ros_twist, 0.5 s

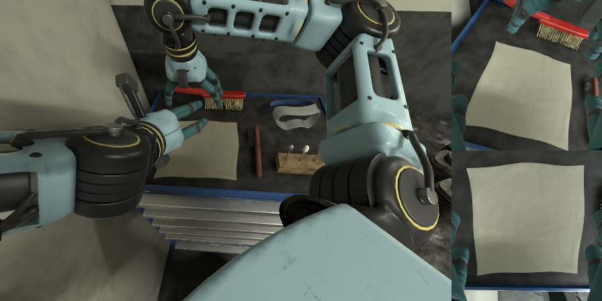R 472 -261 180, 21 -20 -96, -69 -72 0, 112, tips 19 -66 131, 19 66 131, -19 66 131, -19 -66 131. L 401 -154 205, 66 -55 -51, -52 -83 22, 112, tips 19 66 131, 19 -66 131, -19 -66 131, -19 66 131. Camera 111 -52 467, 47 -41 -78, -66 -75 0

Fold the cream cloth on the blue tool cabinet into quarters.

right_twist: {linear: {x: 0.000, y: 0.000, z: 0.000}, angular: {x: 0.00, y: 0.00, z: 0.00}}
right_gripper: {position: 0.112}
right_thumb: {thumb_x: 0.000, thumb_y: 0.000, thumb_z: 0.000}
right_index: {index_x: 0.000, index_y: 0.000, index_z: 0.000}
right_middle: {middle_x: 0.000, middle_y: 0.000, middle_z: 0.000}
right_ring: {ring_x: 0.000, ring_y: 0.000, ring_z: 0.000}
left_twist: {linear: {x: -0.014, y: -0.012, z: -0.004}, angular: {x: 0.23, y: -0.23, z: -0.28}}
left_gripper: {position: 0.112}
left_thumb: {thumb_x: 0.000, thumb_y: 0.000, thumb_z: 0.000}
left_index: {index_x: 0.000, index_y: 0.000, index_z: 0.000}
left_middle: {middle_x: 0.000, middle_y: 0.000, middle_z: 0.000}
left_ring: {ring_x: 0.000, ring_y: 0.000, ring_z: 0.000}
